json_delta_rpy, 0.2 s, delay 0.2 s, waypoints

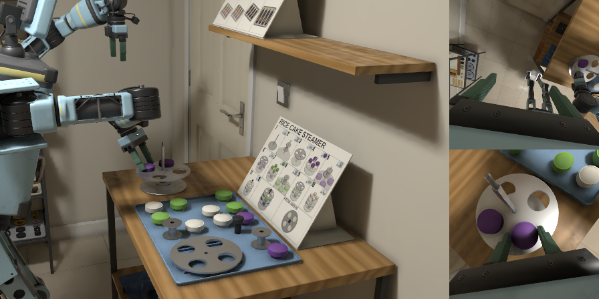R 447 -69 82, 34 -37 -86, -73 -68 1, 54. L 481 310 403, 0 0 -100, 0 -100 0, 110. Base. Camera -163 -1718 725, 46 83 -32, 88 -48 2

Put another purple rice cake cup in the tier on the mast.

{"right": {"position": {"x": 0.1, "y": 0.0, "z": -0.1}, "rotation": {"roll": 0.1, "pitch": -0.1, "yaw": -0.2}, "grip": 0.63}, "left": {"position": {"x": 0.2, "y": -0.1, "z": -0.7}, "rotation": {"roll": 0.1, "pitch": 0.1, "yaw": 0.0}}, "base": {"forward": -0.1, "left": 0.0, "turn_left": 0.0}}
